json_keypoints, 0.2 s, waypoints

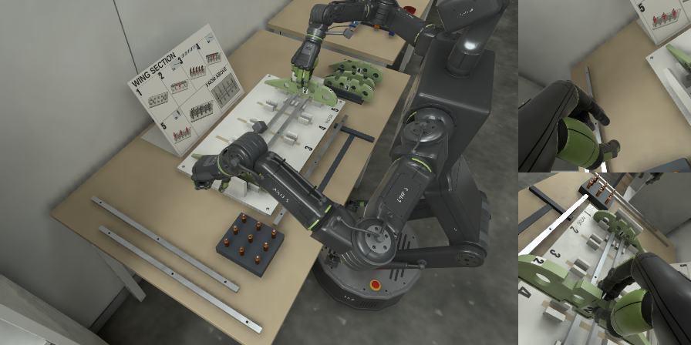R 434 -65 155, 0 5 -100, 9 99 5, 7, tips 15 36 124, 24 57 125, 6 58 125, -10 42 56, -22 42 51. L 483 476 186, 1 1 -100, -100 -1 -1, 12, tips 15 -28 125, 15 -65 125, 7 -44 74, -10 -40 66, -21 -39 60. Base. Camera 162 886 884, 27 -56 -78, -90 -43 0
{"right": {"points": [434.6, -70.8, 274.5, 433.3, -77.8, 154.0, 435.6, -51.3, 155.4], "thumb": [15.0, 35.9, 124.1], "index": [23.6, 57.5, 125.4], "middle": [6.0, 57.5, 125.4], "ring": [-10.5, 42.1, 56.2], "little": [-21.9, 41.6, 51.1]}, "left": {"points": [481.6, 474.6, 305.8, 466.7, 475.8, 185.7, 498.3, 476.0, 185.9], "thumb": [15.4, -28.1, 124.7], "index": [15.0, -65.4, 125.4], "middle": [6.7, -43.9, 74.4], "ring": [-9.8, -40.4, 65.9], "little": [-21.5, -38.8, 59.6]}, "base": [0.0, 0.0, 0.000]}

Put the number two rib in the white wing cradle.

{"right": {"points": [466.0, 21.5, 274.5, 466.4, 18.9, 154.1, 468.3, 38.7, 155.3], "thumb": [17.1, 56.2, 116.0], "index": [21.6, 46.7, 121.4], "middle": [6.1, 48.5, 120.9], "ring": [-10.7, 42.3, 56.0], "little": [-21.5, 41.6, 51.0]}, "left": {"points": [480.9, 474.6, 306.2, 467.0, 475.4, 186.0, 498.1, 475.3, 186.5], "thumb": [15.3, -28.2, 124.6], "index": [14.9, -65.7, 125.5], "middle": [6.6, -44.0, 74.6], "ring": [-9.8, -40.4, 66.1], "little": [-21.3, -38.8, 59.6]}, "base": [0.0, 0.1, 0.000]}
